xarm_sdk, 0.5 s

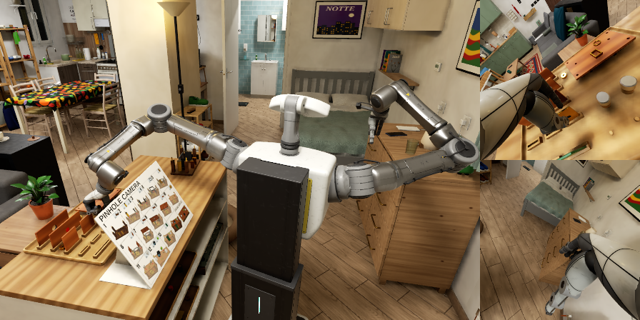R 546 -237 327, 0 0 -100, 100 0 0, 104, tips 9 -10 133, 25 112 135, 7 113 135, -11 113 131. L -211 696 77, 1 -7 -100, 26 -96 7, 10, tips 15 -32 134, 16 -69 135, 7 -47 80, -11 -43 71. Base. Camera -877 -262 808, 81 40 -42, 44 -90 0
right.set_servo_cartesian([545.7, -237.0, 327.3, -179.9, 0.0, 90.0])
right.set_gripper_position(850)
right.move_thumb(8.8, -10.0, 133.1)
right.move_index(24.9, 112.2, 134.9)
right.move_middle(6.5, 112.7, 135.3)
right.move_ring(-11.4, 113.1, 131.4)
left.set_servo_cartesian([-211.4, 696.0, 77.2, 176.2, 0.2, 15.0])
left.set_gripper_position(83)
left.move_thumb(15.4, -31.6, 134.3)
left.move_index(16.4, -69.2, 135.3)
left.move_middle(6.8, -46.7, 80.0)
left.move_ring(-11.2, -43.2, 70.9)
base.move(0.0, 0.0, 0.0)

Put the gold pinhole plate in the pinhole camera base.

right.set_servo_cartesian([546.1, -237.2, 327.0, -179.9, 0.0, 90.0])
left.set_servo_cartesian([-211.3, 695.8, 77.2, 176.2, 0.4, 15.0])
left.set_gripper_position(25)
left.move_thumb(16.4, -37.6, 134.3)
left.move_index(16.4, -65.2, 135.3)
left.move_middle(6.8, -46.6, 79.9)
left.move_ring(-10.9, -43.9, 70.5)
base.move(0.1, 0.0, 0.0)
